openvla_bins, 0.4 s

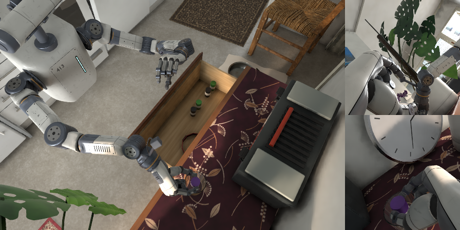R 68 214 708, 87 16 46, 7 89 -45, 14, tips 17 26 124, 16 65 125, 6 45 63, -10 43 56, -22 41 51. L -35 -117 816, -19 97 -14, 39 21 90, 33, tips 15 -13 124, 15 -80 125, 6 -44 74, -10 -40 66, -21 -39 60. Camera 1053, -3 -45 -89

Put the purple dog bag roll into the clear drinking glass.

128 128 128 128 128 128 51 126 113 131 126 142 131 128 128 128 128 128 128 128 128 128 128 128 128 128 128 128 90 128 128 128 128 128 128 128 128 128 128 128 128 128 128 128
